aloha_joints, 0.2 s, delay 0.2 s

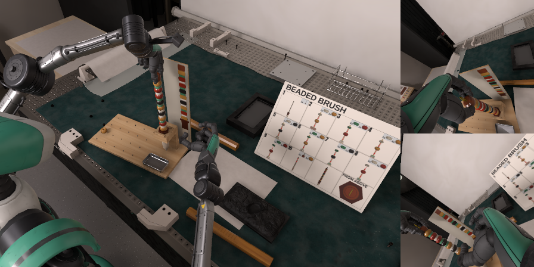R joints 59 76 -41 117 -47 13 -139, 568 -154 1075, 13 99 0, 99 -13 0, 28, tips 16 17 107, 16 77 108, 6 44 74, -10 40 66, -22 39 60. L joints 143 0 -95 51 85 -108 80, 593 10 1175, 0 0 -100, -78 -62 0, 18, tips 15 -29 125, 25 -61 126, 7 -62 125, -10 -40 63, -21 -39 57. Torso joints 155. Base. Camera 116 -598 1706, 52 47 -72, 66 -75 -1
[2.489, -0.001, -1.659, 0.888, 1.480, -1.886, 1.405, 0.18, 0.015, -0.029, 0.125, 0.025, -0.061, 0.126, 0.007, -0.062, 0.125, -0.010, -0.040, 0.063, -0.021, -0.039, 0.057, 1.032, 1.325, -0.719, 2.035, -0.825, 0.228, -2.421, 0.29, 0.016, 0.017, 0.107, 0.016, 0.077, 0.108, 0.006, 0.044, 0.074, -0.010, 0.040, 0.066, -0.022, 0.039, 0.060, 0.155, 0.000, 0.000, 0.000]

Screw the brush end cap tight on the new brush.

[2.470, 0.129, -1.595, 1.060, 1.482, -1.757, 1.221, 0.03, 0.018, -0.054, 0.116, 0.021, -0.046, 0.120, 0.006, -0.051, 0.120, -0.010, -0.040, 0.059, -0.020, -0.039, 0.054, 1.025, 1.324, -0.717, 2.034, -0.822, 0.228, -2.427, 0.29, 0.016, 0.017, 0.107, 0.017, 0.077, 0.108, 0.007, 0.044, 0.074, -0.010, 0.040, 0.066, -0.021, 0.039, 0.060, 0.156, 0.000, 0.000, 0.000]
